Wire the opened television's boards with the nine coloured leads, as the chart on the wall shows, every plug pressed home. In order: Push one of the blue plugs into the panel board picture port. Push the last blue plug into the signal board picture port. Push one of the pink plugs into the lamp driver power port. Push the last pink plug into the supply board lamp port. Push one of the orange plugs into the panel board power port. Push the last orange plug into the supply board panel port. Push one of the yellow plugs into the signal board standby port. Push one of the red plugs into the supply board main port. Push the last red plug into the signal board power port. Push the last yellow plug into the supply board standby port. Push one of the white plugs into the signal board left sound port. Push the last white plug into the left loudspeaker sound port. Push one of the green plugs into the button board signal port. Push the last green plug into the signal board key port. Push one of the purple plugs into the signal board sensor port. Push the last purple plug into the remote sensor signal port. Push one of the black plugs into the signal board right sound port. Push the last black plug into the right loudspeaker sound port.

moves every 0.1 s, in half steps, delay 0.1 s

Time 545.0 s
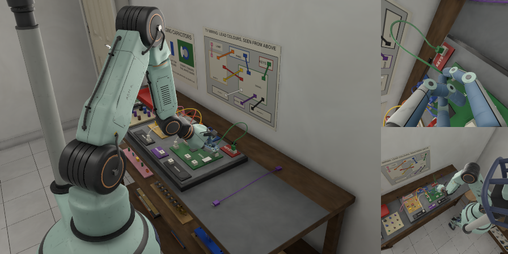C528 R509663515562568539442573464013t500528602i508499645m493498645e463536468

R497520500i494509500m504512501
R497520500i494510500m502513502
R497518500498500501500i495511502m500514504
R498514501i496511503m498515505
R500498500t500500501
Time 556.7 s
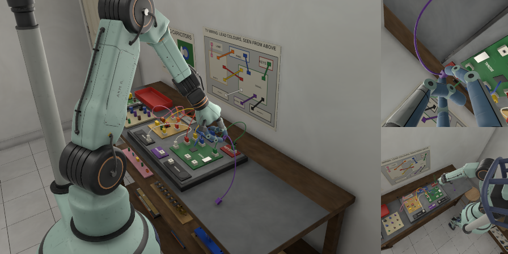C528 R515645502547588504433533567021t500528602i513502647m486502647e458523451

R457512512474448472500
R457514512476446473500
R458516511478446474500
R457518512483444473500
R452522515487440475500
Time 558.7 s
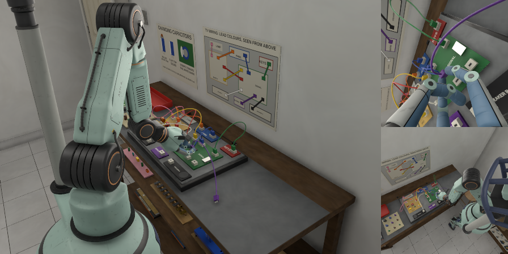C528 R486661513560566545441574469021t500528602i513502647m486502647e449533471

R473508493488502494500
R474508492491502494500
R486504495495500496500
R496502498
hold
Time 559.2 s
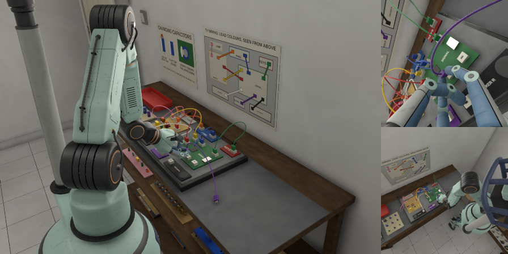C528 R480662511563567539444574463021t500528602i513502647m486502647e444534473

R500500500
hold
hold
R500500500500498503500
R500500497500496507500
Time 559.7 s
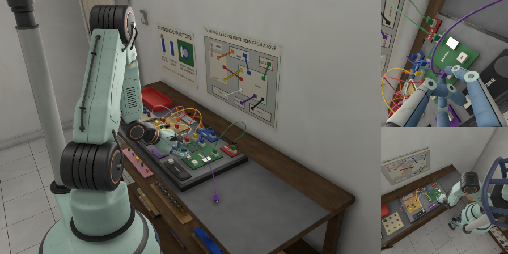C528 R480663511563567539444574463021t500528602i513502647m486502647e444534473

R502502499
R501508504
R500510507
R500508507
R501506504
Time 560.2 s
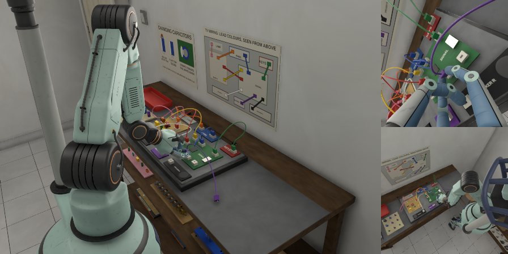C528 R480664511560569540442572462021t500528602i513502647m486502647e445535473

R500506503
R501508502
R500508500
R500508500
R502508499
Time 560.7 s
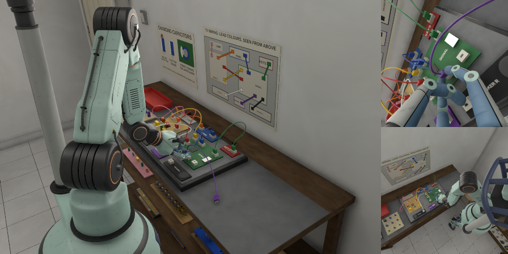C528 R480666512560569540442572462021t500528602i513501646m486500647e445536475

R502506499
hold
hold
hold
hold
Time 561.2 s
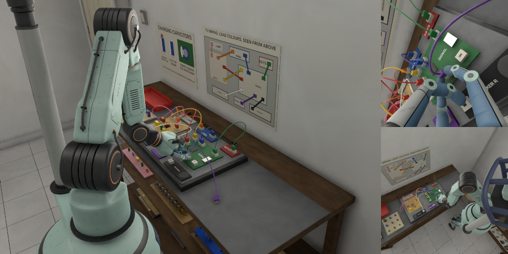C528 R480666512560569540442572462021t500528602i513500646m486499646e445537476

hold
hold
hold
hold
hold
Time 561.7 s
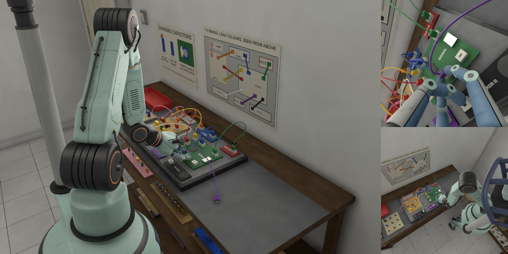C528 R480666512560569540442572462021t500528602i513500646m486499646e445537476

hold
hold
R501508502
R503512500
R504514502
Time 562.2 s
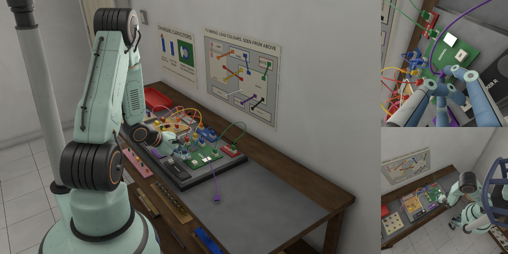C528 R480667512560569540442572462021t500528602i513499646m486498646e445537476

R504514502
hold
R503506500
hold
hold
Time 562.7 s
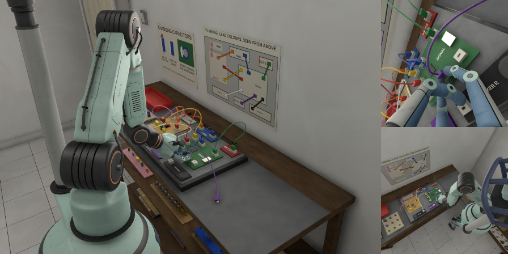C528 R480668512560569540443572462019t500528602i511499645m488498645e446539478

hold
hold
hold
Rt500500497i496501498m506502498
Rt500499497i506504500m494504500
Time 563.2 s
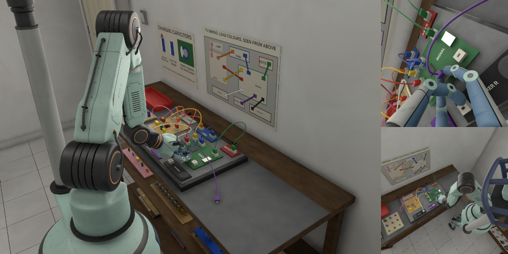C528 R480668512560569540443573462021t500528602i512499645m486497646e446539478

hold
Ri506505499m494505499
Ri505506499m494505499
Rt500500501i507504500m494506500
Ri503503502m495507502
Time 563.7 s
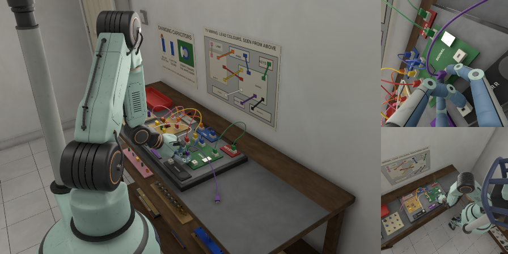C528 R481669512560569540442572462026t500527599i518502644m482499644e446539478

Rt500501502i500504503m501506503
Rt500501502i497504502m503505502
Rt500501502i497503501m504503501
Ri498502500m504502500
Rm506502500
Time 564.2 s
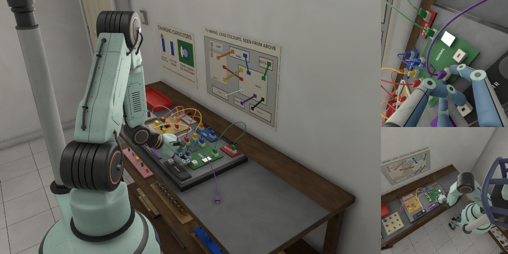C528 R481669512560569540442572462033t500528602i519509646m479509647e446539478

R500498500m508503500
R500488500m510503499
R502476499m511502498
R506464501500502500500m510498496
R510456503498506501500m507494496
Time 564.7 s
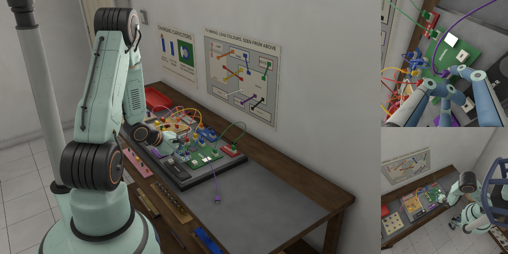C528 R481665512560569540442572462032t500529603i519510646m484514648e446537475

R507470503m500493497
Rm493492498
R501500502m491497501
R501500502m494502502
Ri493497501m508499501
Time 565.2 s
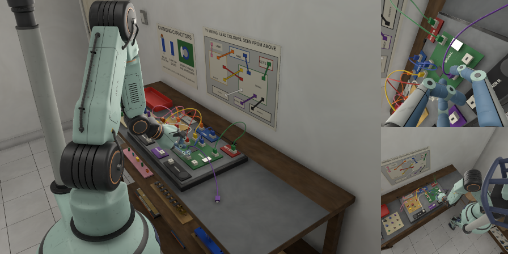C528 R482660513561570538441572463030t500529603i519510646m482505644e445532470

Rm508500501
Ri493497501m508498501
Ri491495498m508497500
hold
hold
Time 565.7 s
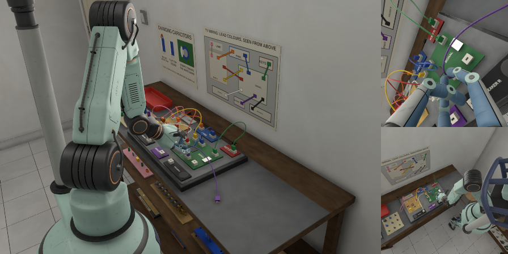C528 R482660513561570538441572463017t500529602i510506647m491505646e445532470

Ri497498499
Rt500500499m502499499
Rt500499498
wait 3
Rt500500501
hold
R501504502t500501502
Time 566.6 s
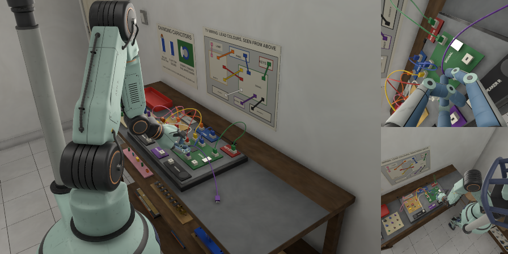C528 R482660513561570538441572463014t500528601i508505647m493504647e445532470

R501510504
R498514504t500500498
R496518501
R496518498
R498518497i497503500m502504500
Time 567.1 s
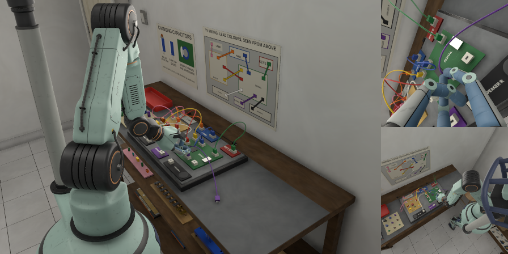C528 R482663513561569538441572463012t500528600i508500645m493500645e445534472

R499520498i495508500m503509501
R499518498i496511501m503512501
R500516500t500500501i498513503m501513503
R500514500498500501500t500500502i500514504m499514504
R502498503i502515505m498515505
